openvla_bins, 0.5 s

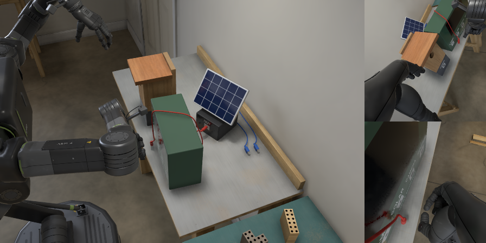R -148 103 1318, 28 21 94, 20 94 -28, 0, tips 17 37 106, 19 57 108, 6 43 69, -10 41 63, -21 39 57. L -341 -298 1314, -8 66 75, -96 -24 11, 96, tips 15 12 123, 21 -106 124, 4 -106 125, -13 -107 122, -28 -104 102. Base. Camera 1049, 0 -71 -71

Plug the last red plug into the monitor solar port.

118 111 136 106 156 136 37 128 118 129 127 138 128 128 128 131 128 127 130 128 128 128 128 128 128 128 128 128 255 128 128 128 128 128 128 128 128 128 128 128 128 128 128 128 128 128 128
